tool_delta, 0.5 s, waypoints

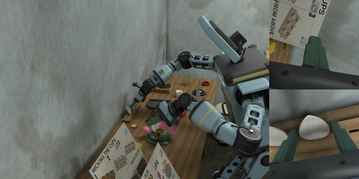R -39 1040 2087, -57 81 17, 31 2 95, 61. L 52 754 1317, -82 57 12, -56 -82 7, 0. Base. Camera 1096, -1 40 92, 100 2 0

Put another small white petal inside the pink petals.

R501500499500500500480 L500500500
